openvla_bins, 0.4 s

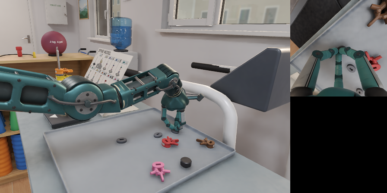R 115 113 766, 7 88 47, -52 44 -74, 4, tips 0 -11 152, 9 5 152, -8 5 152. Base. Camera 1231, 4 -95 -31

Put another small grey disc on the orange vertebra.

110 125 134 122 119 130 14 128 128 128 128 128 128 128 128 128 128 128 128
